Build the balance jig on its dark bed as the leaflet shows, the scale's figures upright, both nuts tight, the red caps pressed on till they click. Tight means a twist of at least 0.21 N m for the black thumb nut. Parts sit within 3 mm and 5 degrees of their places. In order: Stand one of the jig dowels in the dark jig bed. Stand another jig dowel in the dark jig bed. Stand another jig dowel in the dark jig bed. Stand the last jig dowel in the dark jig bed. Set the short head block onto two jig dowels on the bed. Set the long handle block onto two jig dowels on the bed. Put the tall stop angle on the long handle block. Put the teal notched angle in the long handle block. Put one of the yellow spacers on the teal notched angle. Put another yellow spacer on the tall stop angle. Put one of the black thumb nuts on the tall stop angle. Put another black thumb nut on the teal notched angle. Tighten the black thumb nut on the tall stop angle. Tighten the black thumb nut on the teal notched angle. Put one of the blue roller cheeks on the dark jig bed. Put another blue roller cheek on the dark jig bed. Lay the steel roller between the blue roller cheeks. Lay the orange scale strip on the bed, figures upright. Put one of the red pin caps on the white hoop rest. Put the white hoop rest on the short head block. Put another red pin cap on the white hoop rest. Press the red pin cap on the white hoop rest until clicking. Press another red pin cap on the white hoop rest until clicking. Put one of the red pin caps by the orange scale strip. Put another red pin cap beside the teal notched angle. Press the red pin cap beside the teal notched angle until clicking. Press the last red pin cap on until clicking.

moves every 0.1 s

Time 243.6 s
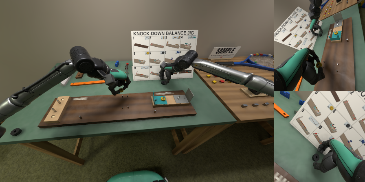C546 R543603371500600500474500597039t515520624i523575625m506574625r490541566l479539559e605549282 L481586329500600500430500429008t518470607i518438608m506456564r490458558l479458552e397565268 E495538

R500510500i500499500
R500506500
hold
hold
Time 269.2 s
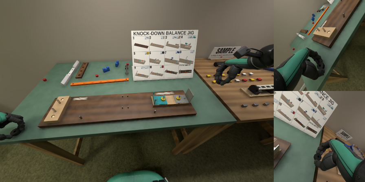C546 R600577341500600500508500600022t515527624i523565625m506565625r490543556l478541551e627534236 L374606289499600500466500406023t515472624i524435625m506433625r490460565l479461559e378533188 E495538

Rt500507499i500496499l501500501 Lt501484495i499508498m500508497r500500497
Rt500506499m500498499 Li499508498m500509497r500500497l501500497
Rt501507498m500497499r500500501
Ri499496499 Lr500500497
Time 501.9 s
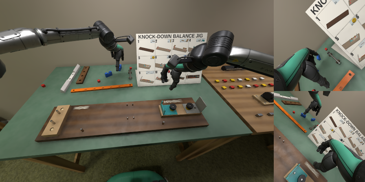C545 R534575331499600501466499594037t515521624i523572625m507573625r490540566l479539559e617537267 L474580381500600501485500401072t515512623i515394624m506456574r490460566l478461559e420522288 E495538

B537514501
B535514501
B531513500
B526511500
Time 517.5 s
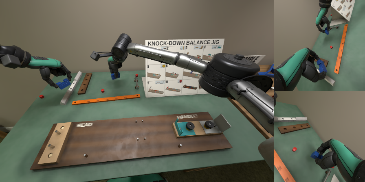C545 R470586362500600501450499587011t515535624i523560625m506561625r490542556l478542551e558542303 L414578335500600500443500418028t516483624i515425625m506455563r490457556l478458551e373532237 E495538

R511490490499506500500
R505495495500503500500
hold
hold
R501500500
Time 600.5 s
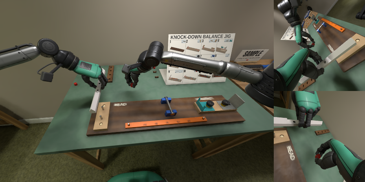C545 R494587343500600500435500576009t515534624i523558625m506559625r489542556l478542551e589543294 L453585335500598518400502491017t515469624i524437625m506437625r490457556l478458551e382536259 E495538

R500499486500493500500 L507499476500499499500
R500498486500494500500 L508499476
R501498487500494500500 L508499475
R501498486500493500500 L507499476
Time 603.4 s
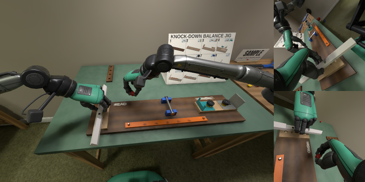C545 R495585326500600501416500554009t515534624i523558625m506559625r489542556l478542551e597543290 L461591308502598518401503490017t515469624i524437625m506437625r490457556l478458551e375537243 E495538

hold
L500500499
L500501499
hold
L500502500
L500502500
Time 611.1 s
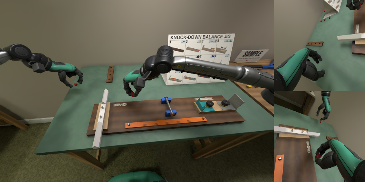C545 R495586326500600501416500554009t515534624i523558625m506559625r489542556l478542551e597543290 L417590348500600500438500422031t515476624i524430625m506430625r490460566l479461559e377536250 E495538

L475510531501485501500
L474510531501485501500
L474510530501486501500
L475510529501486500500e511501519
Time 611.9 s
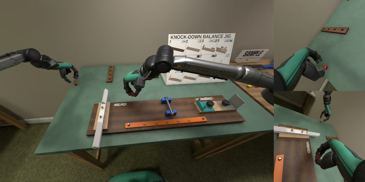C545 R495586326500600501416500554009t515534624i523558625m506559625r489542556l478542551e597543290 L400600368500600500466500406031t515476624i524430625m506430625r490460566l479461559e385539263 E495538

L500510500
hold
hold
hold
L500501499t500498500i500501500r500500499
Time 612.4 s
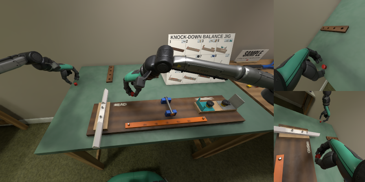C545 R495586326500600501416500554009t515534624i523558625m506559625r489542556l478542551e597543290 L400602368499600500466500406031t515476624i524430625m506430625r490460566l479461559e385540263 E495538

L500503499500499500500t501494499i500504499m500502499r500500498l500500499
L500505499t500499500i500501500m501500500r500500499l500500501
L501506499t500495499i500503499m500503499r500500499l500500499
L501507499t500502501i500499501m500499501r500500501l500500501
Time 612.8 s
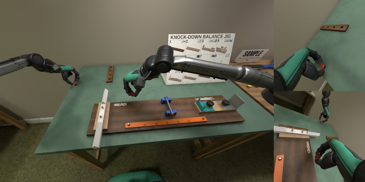C545 R495586326500600501416500554009t515534624i523558625m506559625r489542556l478542551e597543290 L400604368500600500467500406026t515473624i524432625m506431624r490460565l479461559e385541263 E495538

L500507499t500496500i500502500m500501500r500500499l500500499
L500507500t500502501i500500501m500500501r500500501l500500501
L500506500
L500505500
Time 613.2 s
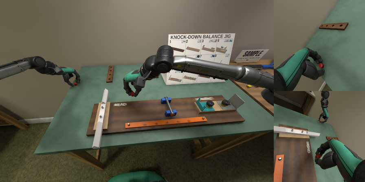C545 R495586326500600501416500554009t515534624i523558625m506559625r489542556l478542551e597543290 L400607368499600500467500406025t515473624i524433626m506432625r490460566l479461560e386542264 E495538

L500504500
hold
hold
hold
Lt500495500i500506500m500505500
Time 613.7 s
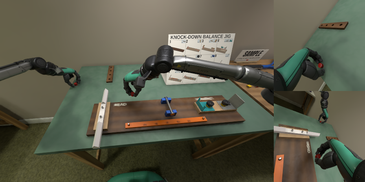C545 R495586326500600501416500554009t515534624i523558625m506559625r489542556l478542551e597543290 L400608368499600500467500406026t515473624i524433626m506432625r490460566l479461560e386543264 E495538

hold
Rt500510497i499495499m500496498 Lt500495500i500507500m500505500
Lt500495500i500505499m500505500
Lt500499500i500502500m500501500
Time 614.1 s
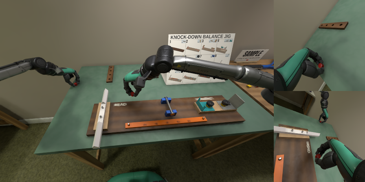C545 R495586326500600501416500554009t515535624i523558626m506559625r489542556l478542551e597543290 L400608368499600500467500406014t515468624i524440626m506438625r490460566l479461560e386543264 E495538

Lt500492498i499505499m500504499r500500499l500500499
Rt501508497 Lt501483494i498509497m500507496r500500497l500500497
Lt502479492i498511496m499510495l501500497
Rt501507498 Lt502483494i498509496m499509496r500500497
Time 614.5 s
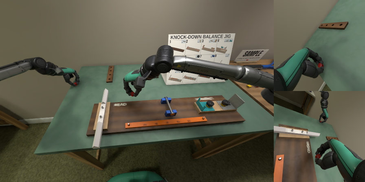C545 R495586326500600501416500554009t514534624i523558626m506559625r489542556l478542551e597543290 L400608368499600500467500406009t515465624i523443625m506439624r490460564l479461557e386543264 E495538

Rt501509498 Lr500500497l501499498
Rt502511497i499494498m500495498 Lt502485495m500508497l501500498
Li499508497r500500497l500500498
Rm500496498 Lt501485495r500500497l500500498
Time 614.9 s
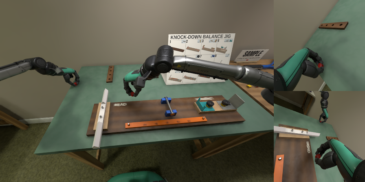C545 R495586326500600501416500554009t515534624i524558626m506559625r489542556l478542551e597543290 L400608368499600500467500406008t515465624i523443625m506440624r490460561l479460555e386543264 E495538

Rt501509497i499495498 Lt501486495m500507497l500500498
Rm500497499 Li499507498r500499497l500499498
R498500498500499500500t501508498 L500495499t501487496l500499498
R494500495500498500500t501509497 L500488499m500506498
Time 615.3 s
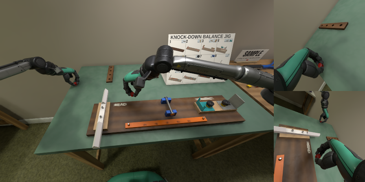C545 R494586326500600501415500553009t515534624i524558625m506559625r489542556l478542551e597543290 L400607368499600500467500406008t515465624i524443625m506440625r490459557l479459552e386543263 E495538

R490500491500497500500m500496498 L501480498r499499499l500499499
R486499489500497500500 L502474495500502499500t502488496i498506498l500499499e495488495
R484499487500496500500 L506475488499506499500t502490497r499499499
R484499486500495500500t501511497i499494498m500495498 L510483478499510500500m500506498r500498499
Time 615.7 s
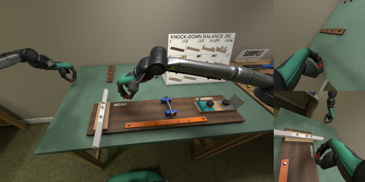C545 R488585321500600501413500549009t515535624i524558625m506559625r489542556l478542551e593543292 L402597364500600500461500408009t515465624i524442625m506440625r490458556l478458551e383538261 E495538

R483499486500495500500 L515490471500513500500t501491497i499506498m500505498
R483499486499496500500t501512496i498493497 L516492468500514499500i499505498
R483500486499496500500 L516492468499515499500t501492497
R483500486500495500500t501510497i498494498 L515492469499515499500
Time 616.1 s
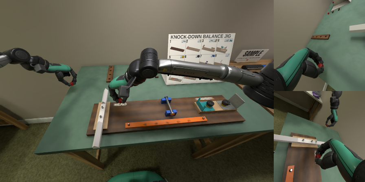C545 R482585316500600500410500544009t515535624i523558625m507559625r489542556l478542551e588543295 L408594353500600500446500416009t515465624i524443625m506440625r490457556l478458551e378538252 E495538

R483499486500495500500 L515493469500514499500t501491497
R483498486500495501500t502511496i499493498 L515494469500514499500t501488496i499506498
R483499486500495501500 L515496468499515500500t502486496i499507498m500506497
R483499486500496500500 L515498468499515500500m500507497
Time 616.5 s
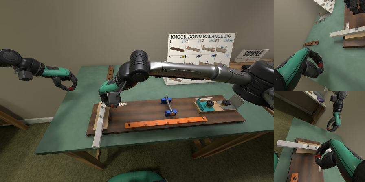C545 R474585309500600500407500536009t515535623i524558625m507559625r489542556l478542551e582544298 L415591338500600500428500431008t515465624i524443625m506440625r490457556l478458551e375538243 E495538

R483500486500496500500t501511497 L515500467499514499500
R482501487500496500500 L514501467499514499500t501488496
R481503488t501512496m500494498 L514501468500514500500
R481504490500499500500 L514502468500514500500t501490497i498506498m500505498
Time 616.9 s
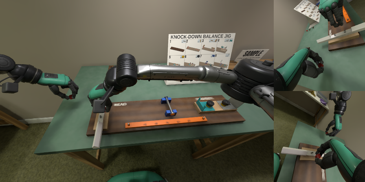C545 R466586304500600500405501532009t515535624i524558625m507559625r489542556l478542551e575544300 L421592324500600500415500447008t515465624i524443625m506440625r490457556l478458551e373538236 E495538

R484506492 L513502470499513499500t501491497i498505498
R488509495t501510497m499495498 L512501473499512499500
R493511497i499494498 L510500478499510500500m500504498
R497510498t501509497 L508500483500508500500
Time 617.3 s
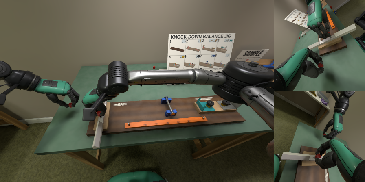C545 R462589302501600500405501532009t515535624i524558625m506559625r489542556l478542551e570546301 L425592314501600500408500460009t515466624i523443625m506440625r490457556l478458551e372538230 E495538

R499506499 L505500488500505500500m500505498
R500503500m500496498 Lt502489497i499506498
Lm500506498
hold
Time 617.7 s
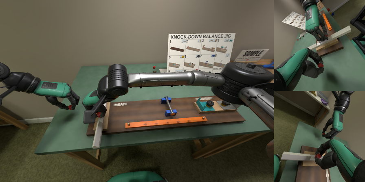C545 R461591302500600500405500532009t515535624i524558625m506559625r489542556l478542551e569547301 L426592311501600500407500464009t515465624i524443625m506440625r490457556l478458551e372538229 E495538

hold
Rt501511497i498493498m500495498
R501501500
Lt501491497i499505498m500504498
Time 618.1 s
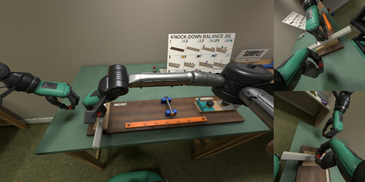C545 R462592302500600500405500532009t515535624i523558626m506559625r489542556l478542551e570547301 L426592311501600500407500464009t515465624i524443625m506440625r490457556l478458551e372538229 E495538

R501502500
Rt501509497i499494497m500496498
Ri499494498m500496499
Rt501508498i499495498m500497499 Lt501489497m500505498
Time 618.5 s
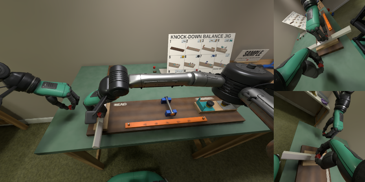C545 R462592302500600500405500532009t515534624i523558625m506559625r489542556l478542551e570547301 L426592311501600500407500464009t515466624i524443625m506440625r490457556l478458551e372538229 E495538

Rt501509497 Li499506498
Ri499494498m500496498 Lt501488496
hold
R500500499
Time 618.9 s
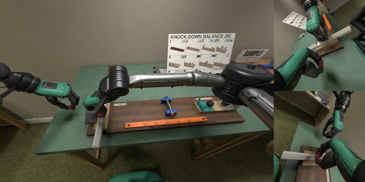C545 R462592302500600500405500532009t515535624i524558625m506559625r489542556l478542551e570547301 L426592311501600500407500464008t515465624i524443625m507440625r490457556l478458551e372538229 E495538

R500501499t501510497 Lt501490497m499506498
Rt502511497i499493498m500495498
R500502500
hold
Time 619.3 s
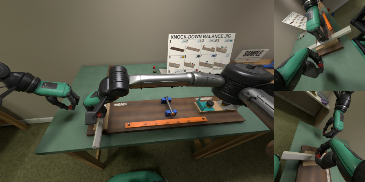C545 R462593302500600500405500532009t515535624i524558626m506559625r489542556l478542551e570547301 L426592311501600500407500464008t515465624i524443625m506440625r490457556l478458551e372538229 E495538

R500502499
R500502499t501509497m500496498
Rt501508498i498494498
Ri498495498m500497499
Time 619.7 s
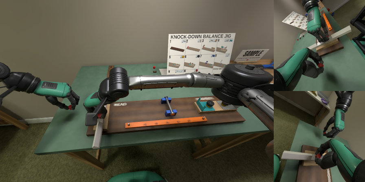C545 R462593301500600500405500532009t515534624i524558626m507559625r489542556l478542551e570548301 L426592311501600500407500464008t515465624i524443625m506440625r490457556l478458551e372538229 E495538

Rt501507498 Lt501491498m500505498
hold
Li498505499
Lt502491497m500504498
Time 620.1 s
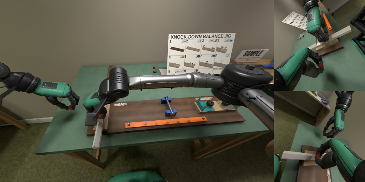C545 R462593301500600500405500532009t515534624i523558625m507559625r489542556l478542551e570548301 L426592311501600500407500464009t515466624i524443625m506440625r490457556l478458551e372538229 E495538

R500500500 Lt501493498i499503499
Lt501494498m500503499
R500501500 Lt501495499m500502499r500500501l500500501
R500502500 Li499503499
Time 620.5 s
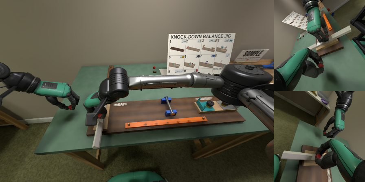C545 R462594302500600500405500532009t515534624i523558625m507559625r489542556l478542551e570548301 L426592311501600500407500464010t515466624i524443625m506440625r490457556l478458551e372538229 E495538

R500502500 Lt501494498r500501501
hold
hold
Lt500493498i499504499m500504499
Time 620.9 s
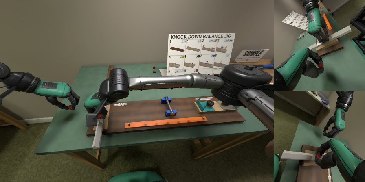C545 R462594302500600500405500532009t515534624i523558625m507559625r489542556l478542551e570548301 L426592311501600500407500464010t516466624i523442625m506440625r490458557l478458552e372538229 E495538

Lt501491497i499505498m500505498r500499499
Lt501490497i499506498l501500499
R500501500
hold
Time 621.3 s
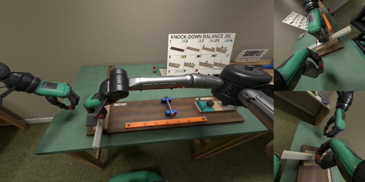C545 R462594302500600500405500532009t515534624i523558625m507559625r489542556l478542551e570548301 L426592311501600500407500464009t515465624i524443625m506440625r490457556l478458551e372538229 E495538

R500502500
hold
R500502500t501509497
hold
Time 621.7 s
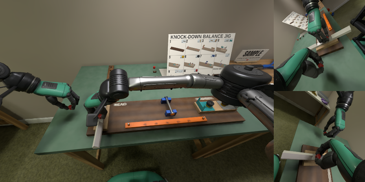C545 R462595302500600500405500532009t515534624i523558625m507559625r489542556l478542551e570548301 L426592311501600500407500464009t515465624i524443625m506440625r490457556l479458551e371538229 E495538

Rt501510497
Rt501511497m500497499
Rt501512496i499494498m500496498
hold
R500502500
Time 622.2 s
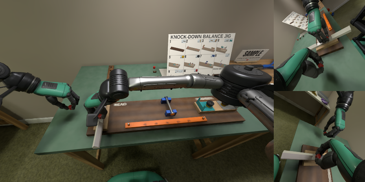C545 R461595302500600500405500532009t515534624i523558625m507559625r489542556l478542551e570548301 L426592311501600500407500464009t515465624i524443625m506440625r490457556l479458551e371538229 E495538

R500503500
hold
R500504500
Rt501513496i499493498m499495499
R500504500
Rt502514496
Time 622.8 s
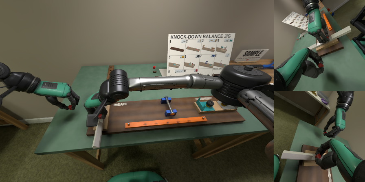C545 R461595302500600500405500532008t515534624i524557625m506558624r489542556l478542551e569549301 L426592312501600500407500464009t515465624i524443625m506440625r490457556l479458551e371538229 E495538

Lt500491497
Rt502513496i499495498m500497499
Rt502511496
Rt501510497i499496498m500498499
